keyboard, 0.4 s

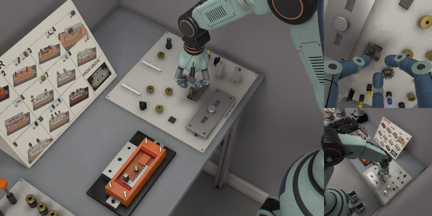R 93 1072 870, 0 100 0, -83 1 56, 26, tips 0 -21 146, 18 10 146, -18 11 147. Base. Camera 1153, 0 81 58, 100 0 0

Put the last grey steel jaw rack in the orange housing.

> d2 f12 w3 x1
